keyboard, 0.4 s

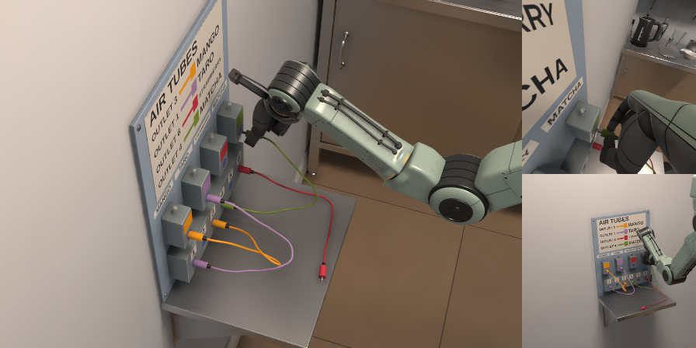R -1 1121 1037, -42 90 -9, 37 26 89, 0, tips 21 42 128, 24 67 131, 8 54 75, -14 52 67. Camera 1291, 1 77 64, 100 -1 0

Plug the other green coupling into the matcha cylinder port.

> a6 w2 i1 q1 j1
